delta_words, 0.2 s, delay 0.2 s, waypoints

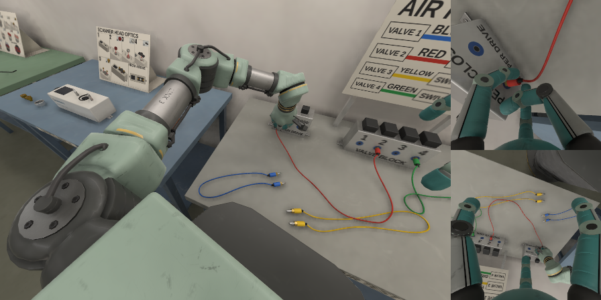R 298 151 121, 0 100 0, -80 0 60, 142, tips 0 -82 147, 71 41 147, -71 41 147. L 231 476 532, 15 94 31, -40 34 -85, 29, tips 0 -29 103, 17 -10 146, -17 -10 146. Base. Head 36 49. Camera 536, 0 76 65, 100 0 0

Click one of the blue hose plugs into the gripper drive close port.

R right 1 down 1 tipaway 0i500500500m500500500 L left 10 up 20 near 20 tipaway 1 open 1t500500500i500500500m499500499 B500500500
